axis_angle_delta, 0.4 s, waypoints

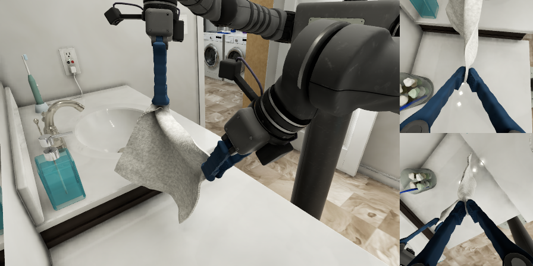R 706 32 1132, 17 15 -97, -40 -89 -21, 3. L 685 198 1045, 20 -58 -79, -98 -13 -15, 2. Camera 873 480 1301, -44 -76 -47, -86 51 -3

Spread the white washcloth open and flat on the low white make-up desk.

right position: 5.8 1.2 -6.9; rotation: 0.49 -0.76 0.43 9.4; gripper: 0.0
left position: 5.5 3.9 1.1; rotation: 0.95 -0.26 0.17 15.2; gripper: 0.0
